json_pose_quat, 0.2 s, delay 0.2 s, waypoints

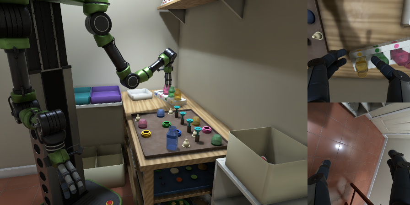R 471 -319 856, 66 -17 -73, 71 -18 68, 126, tips 0 -75 146, 12 74 147, -12 74 147. L 249 716 971, 1 -1 -100, -65 76 -2, 55, tips 0 37 145, 12 -36 147, -12 -35 146. Base. Camera 994 -642 1350, -51 80 -32, 84 54 0
{"right": {"position": [0.471, -0.319, 0.856], "rotation": [0.290, 0.736, 0.570, 0.222], "gripper": 0.126, "thumb": [0.000, -0.075, 0.146], "index": [0.012, 0.074, 0.147], "middle": [-0.012, 0.074, 0.147]}, "left": {"position": [0.249, 0.716, 0.971], "rotation": [0.005, -0.347, 0.938, -0.007], "gripper": 0.055, "thumb": [0.000, 0.037, 0.145], "index": [0.012, -0.036, 0.147], "middle": [-0.012, -0.035, 0.146]}, "base": [0.000, 0.000, 0.000]}

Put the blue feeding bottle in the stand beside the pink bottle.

{"right": {"position": [0.471, -0.320, 0.855]}, "left": {"position": [0.286, 0.657, 0.970], "rotation": [0.004, -0.298, 0.955, -0.008], "gripper": 0.057, "thumb": [0.000, 0.038, 0.145]}, "base": [0.000, 0.000, -0.001]}
